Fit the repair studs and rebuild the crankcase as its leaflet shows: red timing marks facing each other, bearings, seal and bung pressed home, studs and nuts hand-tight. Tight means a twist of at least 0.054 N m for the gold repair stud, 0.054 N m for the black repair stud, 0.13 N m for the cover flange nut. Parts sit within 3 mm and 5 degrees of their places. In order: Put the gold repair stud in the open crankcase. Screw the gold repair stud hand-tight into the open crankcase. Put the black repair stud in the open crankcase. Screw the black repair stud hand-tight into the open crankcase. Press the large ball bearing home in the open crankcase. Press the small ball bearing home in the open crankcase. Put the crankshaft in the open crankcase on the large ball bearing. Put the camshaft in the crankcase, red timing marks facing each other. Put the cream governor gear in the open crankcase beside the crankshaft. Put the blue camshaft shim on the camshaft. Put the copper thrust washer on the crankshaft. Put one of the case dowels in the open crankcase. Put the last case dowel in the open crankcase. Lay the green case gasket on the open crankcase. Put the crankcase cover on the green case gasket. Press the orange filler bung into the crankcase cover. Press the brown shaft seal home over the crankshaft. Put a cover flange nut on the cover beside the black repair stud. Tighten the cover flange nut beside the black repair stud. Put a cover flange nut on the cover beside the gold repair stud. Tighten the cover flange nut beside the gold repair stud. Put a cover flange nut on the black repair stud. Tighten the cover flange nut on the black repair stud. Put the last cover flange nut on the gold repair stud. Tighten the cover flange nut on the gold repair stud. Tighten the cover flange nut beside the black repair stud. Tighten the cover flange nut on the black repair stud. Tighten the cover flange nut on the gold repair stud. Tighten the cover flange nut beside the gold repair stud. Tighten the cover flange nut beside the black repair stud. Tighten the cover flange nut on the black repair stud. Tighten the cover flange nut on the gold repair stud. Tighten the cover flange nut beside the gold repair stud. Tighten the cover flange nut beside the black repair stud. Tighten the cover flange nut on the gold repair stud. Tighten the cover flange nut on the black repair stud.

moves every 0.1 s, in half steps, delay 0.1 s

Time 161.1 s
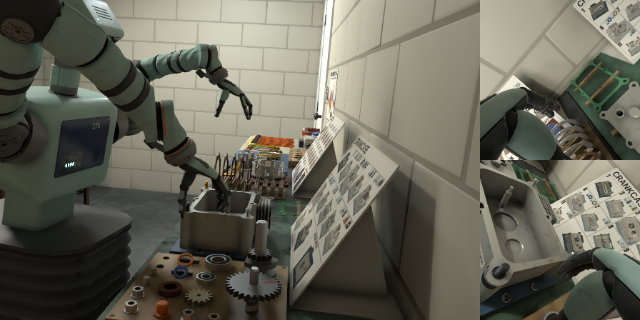C510 R487562460498600501590501543067t513500604i520579605m505580605e428477403 L496524589500600500401500511081t513510603i518411604m503410605e411496630

R542522433500464498500e498572446
R525536456500476498500i500501500e510554471
R509546481500490498500e518532493
R500538496t500499500e518522501
